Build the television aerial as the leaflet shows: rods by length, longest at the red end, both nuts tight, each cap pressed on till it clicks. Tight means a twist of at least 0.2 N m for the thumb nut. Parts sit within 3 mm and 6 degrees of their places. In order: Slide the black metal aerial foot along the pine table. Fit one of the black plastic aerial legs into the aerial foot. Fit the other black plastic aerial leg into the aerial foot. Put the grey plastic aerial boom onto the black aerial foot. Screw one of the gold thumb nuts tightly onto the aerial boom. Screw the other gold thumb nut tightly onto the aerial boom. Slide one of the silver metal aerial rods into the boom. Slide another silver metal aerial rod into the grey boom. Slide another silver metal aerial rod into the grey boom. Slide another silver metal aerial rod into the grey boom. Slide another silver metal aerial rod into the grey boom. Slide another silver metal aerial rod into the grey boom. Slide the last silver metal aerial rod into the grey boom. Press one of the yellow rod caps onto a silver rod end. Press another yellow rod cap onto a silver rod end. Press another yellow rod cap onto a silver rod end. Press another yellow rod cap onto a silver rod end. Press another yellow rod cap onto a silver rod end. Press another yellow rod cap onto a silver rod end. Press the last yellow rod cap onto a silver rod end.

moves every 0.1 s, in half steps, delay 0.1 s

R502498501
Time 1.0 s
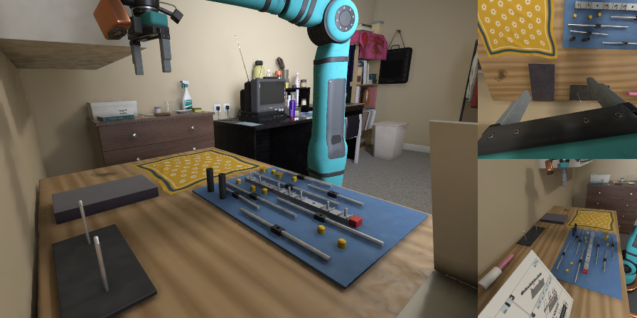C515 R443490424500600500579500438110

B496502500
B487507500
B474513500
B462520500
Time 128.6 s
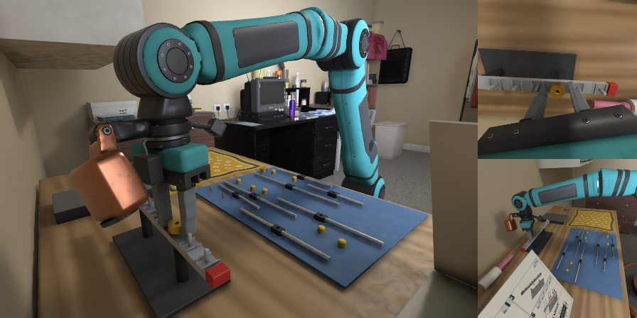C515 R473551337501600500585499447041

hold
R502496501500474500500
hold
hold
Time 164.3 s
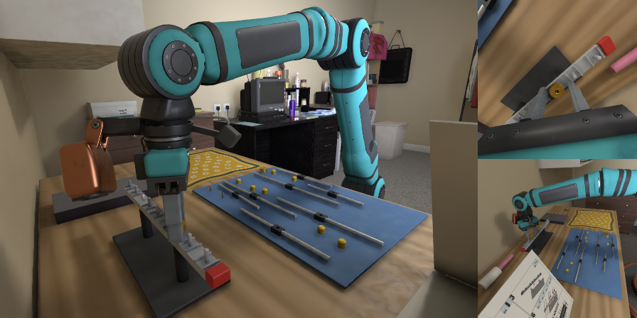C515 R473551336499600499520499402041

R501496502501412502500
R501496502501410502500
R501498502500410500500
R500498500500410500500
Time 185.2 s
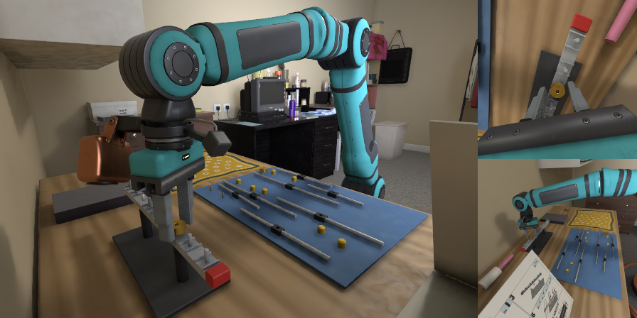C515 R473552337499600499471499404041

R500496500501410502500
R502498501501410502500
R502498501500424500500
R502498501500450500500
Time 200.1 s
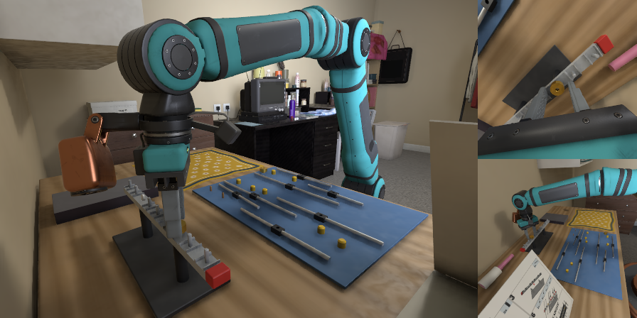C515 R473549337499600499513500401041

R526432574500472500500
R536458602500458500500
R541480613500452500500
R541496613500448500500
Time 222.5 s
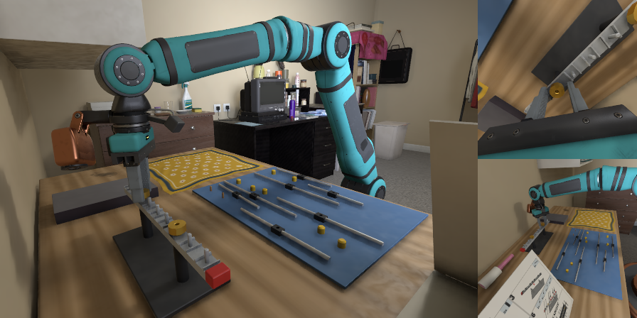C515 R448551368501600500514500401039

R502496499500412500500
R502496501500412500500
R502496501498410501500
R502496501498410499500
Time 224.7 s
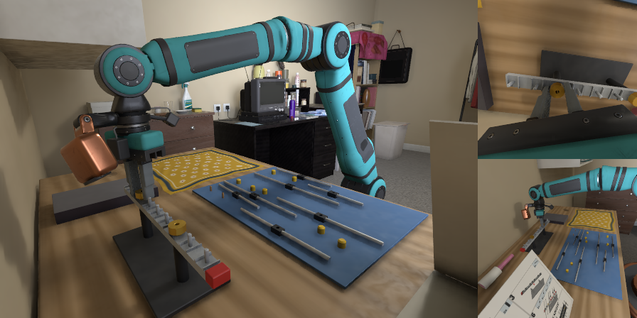C515 R449551368501600500586499449027

hold
R502496501500500500497
hold
hold
hold
hold
hold
R502496499500500500497
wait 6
R502496501
hold
hold
hold
hold
hold
R502496501501504502500
R502496501501516502500
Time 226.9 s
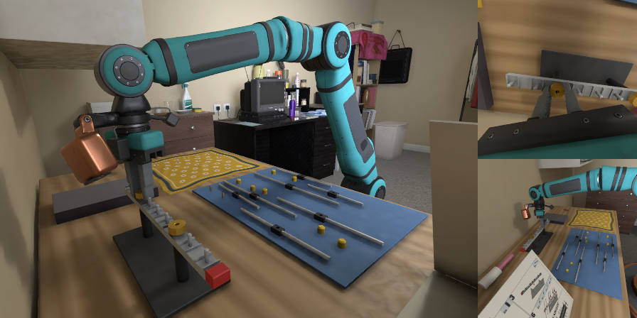C515 R449551368501600500586500449025

R502496499500528500500
R504496499500538500500
R504496499500544500500
R502496499500544500500
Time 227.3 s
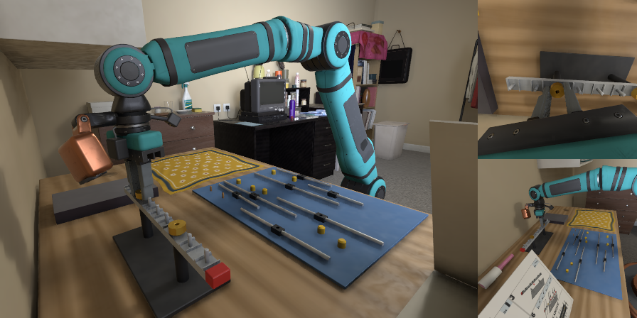C515 R449551368501600500580500440025

R502496499500546500500
R502496501500544500500
R502496501501544502500
R502496499501544502500
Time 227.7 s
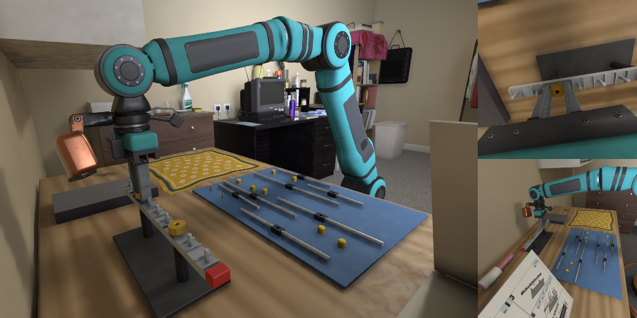C515 R449551368501600500564500423025

R504496499500544500500
R504496499500546500500
R504496499500546500500
R502496501500546500500
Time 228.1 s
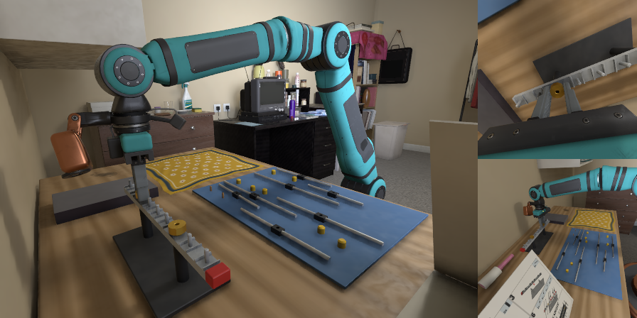C515 R448551368501600500545500411025

R502496501500544500500
R502496501500544500500
R502496501500544500500
R504496501500544500500
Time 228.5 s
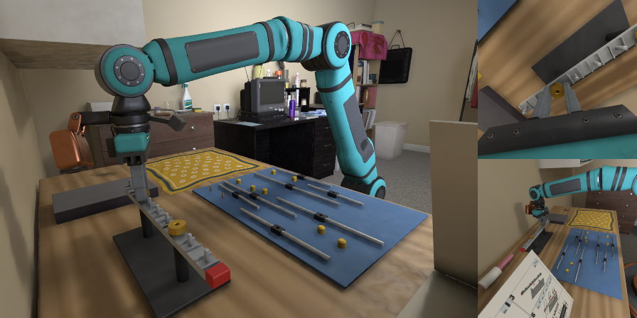C515 R448551368501600500523500403025

R504496501500540500500
R504496501500530500500
hold
hold
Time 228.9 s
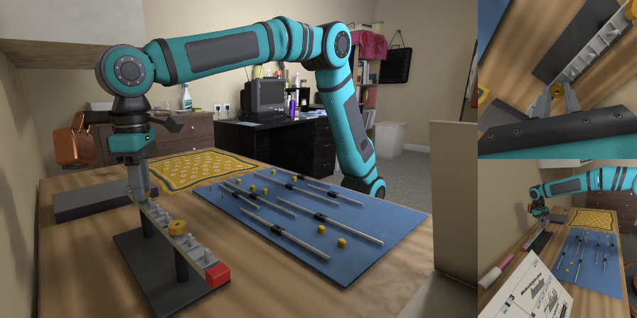C515 R448551368501600500502500400025

hold
hold
hold
R502496501500508500500
R502496501500532500500
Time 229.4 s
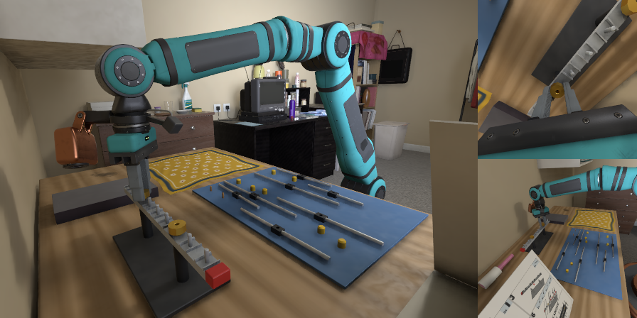C515 R448551368501600500498500400025

R502496501500560500500
R502496501500582500500
R502496501502592499500
R502496501502596499500
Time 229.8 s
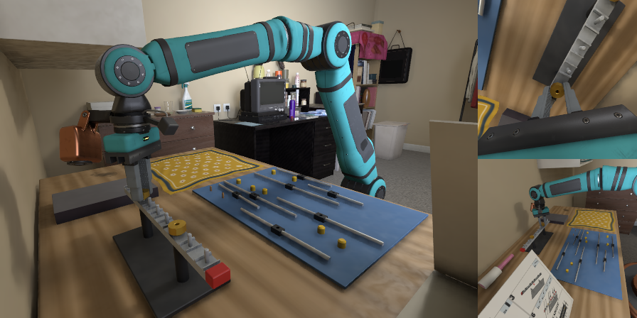C515 R448551368501600500475500403025

R504496499502598499500
R504496499500600500500
R504496499500600500500
R504496501500598500500
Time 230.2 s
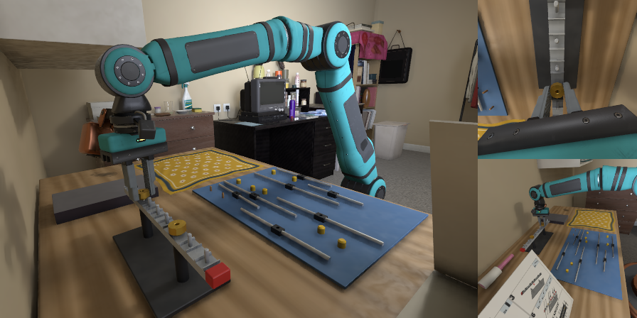C515 R448551368501600500432500427025

R502496501502598499500
R502496501502598499500
R502496501502598499500
R502496501500598500500
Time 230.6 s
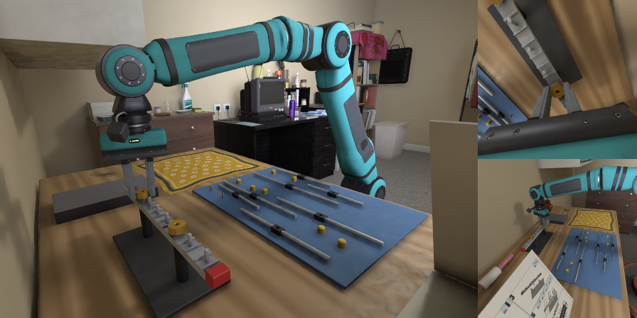C515 R448551368500600500405500470025

R502496499500598500500
R502496499500590500500
R502496499502566499500
hold
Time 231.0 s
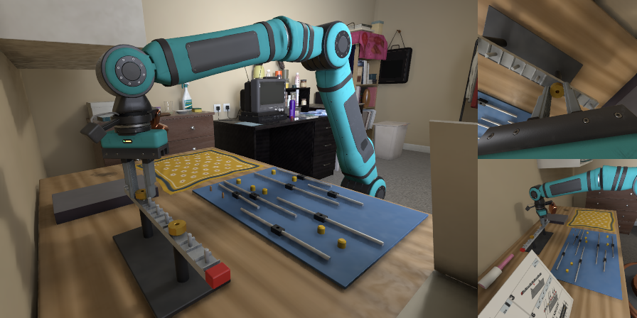C515 R448551368500600500402500520025

hold
hold
hold
hold
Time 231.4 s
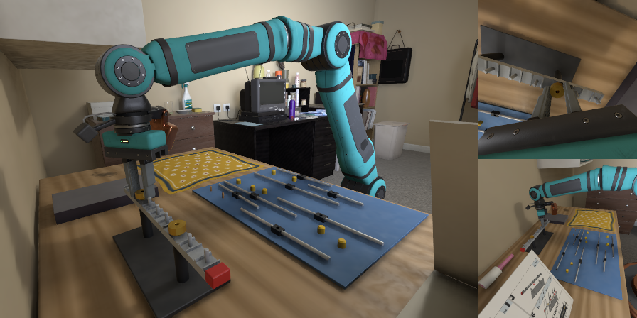C515 R449551368500600500407500536025

R502496499500500500514
hold
hold
R502498501
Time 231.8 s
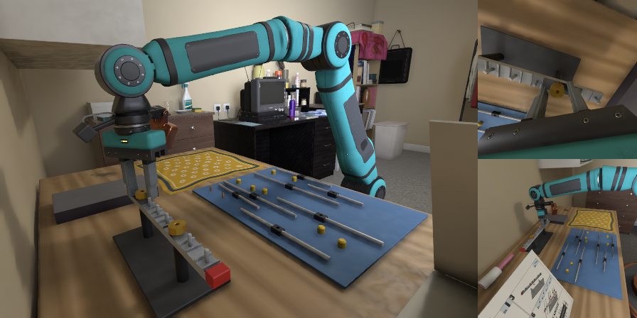C515 R448551368501600500407500536039

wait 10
R502496499500492500500
R502496499500468500500
R504496499500444500500
R504496499500424500500
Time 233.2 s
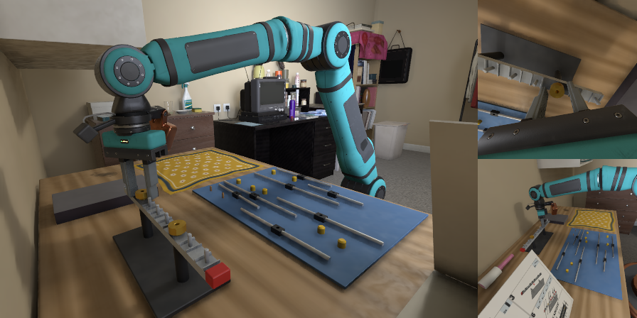C515 R448551368501600500405501533039

R504496501500416500500
R502498501500412500500
R502498501498412501500
R502498499498410501500
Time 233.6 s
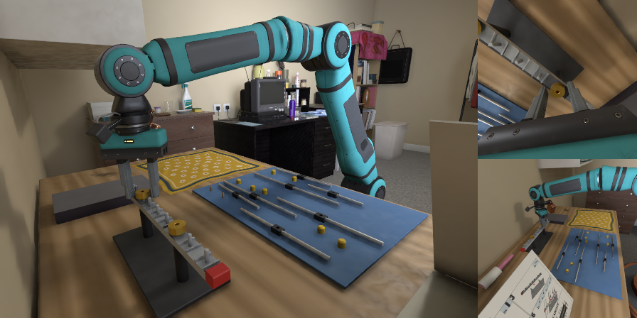C515 R449551368501600501400501493039

R502496499498410501500
R502496499500410500500
R502496499501412502500
R502496501501412502500
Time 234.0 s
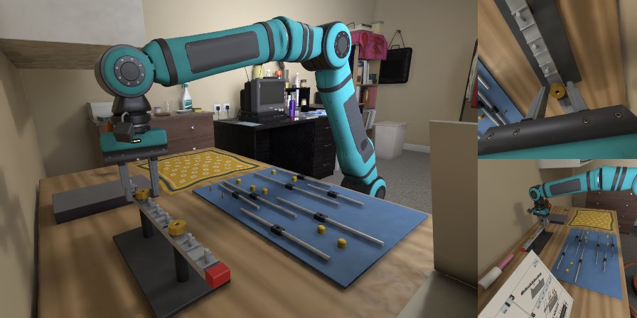C515 R448551368501600500414501449039

R502496501498412501500
R502496501500410500500
R502498499500410500500
R502498499500410500500
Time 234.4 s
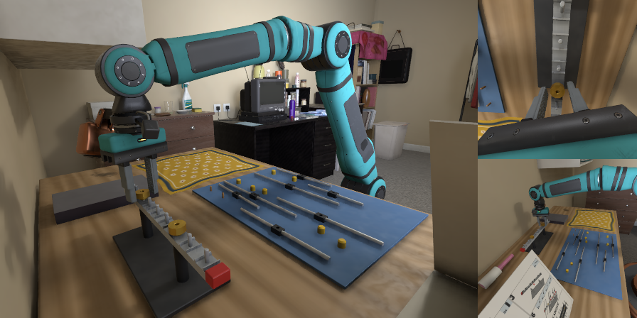C515 R448551368501600500446501416039

R502498499498410501500
R502496501498410501500
R502496501498410501500
R502496501500412500500
